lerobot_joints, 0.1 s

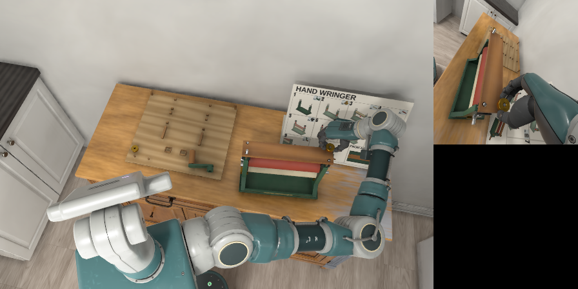R joints -33 63 54 73 99 -92 -78, 299 -610 261, 0 -1 -100, 72 69 -1, 22, tips 13 27 125, 23 64 125, 6 65 125, -10 43 56, -22 42 51. Torso joints 882. Base. Camera -107 -113 1256, 47 -13 -88, -30 -95 -2
{"j1.pos": -33.4, "j2.pos": 63.5, "j3.pos": 53.8, "j4.pos": 73.4, "j5.pos": 99.4, "j6.pos": -92.1, "j7.pos": -78.0, "grip.pos": 23, "thumb_x.pos": 13.2, "thumb_y.pos": 27.3, "thumb_z.pos": 124.7, "index_x.pos": 23.3, "index_y.pos": 63.6, "index_z.pos": 124.9, "middle_x.pos": 6.2, "middle_y.pos": 64.6, "middle_z.pos": 124.7, "ring_x.pos": -10.0, "ring_y.pos": 42.9, "ring_z.pos": 55.6, "little_x.pos": -22.0, "little_y.pos": 41.9, "little_z.pos": 51.0, "t1.pos": 882.2, "forward.pos": 0.0, "left.pos": 0.0, "turn_left.pos": 0.0}

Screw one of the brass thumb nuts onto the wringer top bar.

{"j1.pos": -37.1, "j2.pos": 54.1, "j3.pos": 61.5, "j4.pos": 87.6, "j5.pos": 87.5, "j6.pos": -79.9, "j7.pos": -48.4, "grip.pos": 7, "thumb_x.pos": 16.4, "thumb_y.pos": 46.6, "thumb_z.pos": 119.6, "index_x.pos": 21.9, "index_y.pos": 56.0, "index_z.pos": 122.5, "middle_x.pos": 6.0, "middle_y.pos": 57.7, "middle_z.pos": 122.0, "ring_x.pos": -9.9, "ring_y.pos": 42.6, "ring_z.pos": 55.7, "little_x.pos": -21.3, "little_y.pos": 41.1, "little_z.pos": 51.4, "t1.pos": 882.4, "forward.pos": 0.0, "left.pos": 0.0, "turn_left.pos": 0.0}
